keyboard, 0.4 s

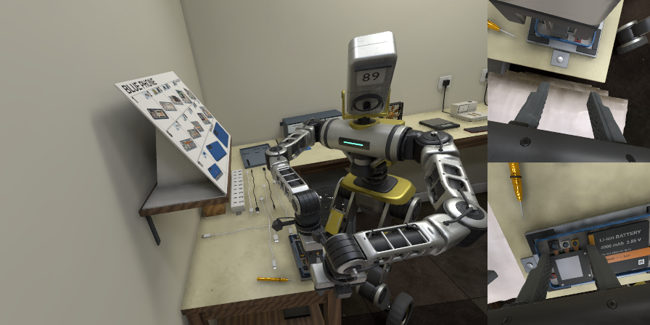R 102 583 523, 0 100 0, -3 0 100, 46. L 134 577 420, -1 94 34, 100 0 3, 50. Base. Camera 612, -7 41 91, 99 17 0

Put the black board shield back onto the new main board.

R> z15
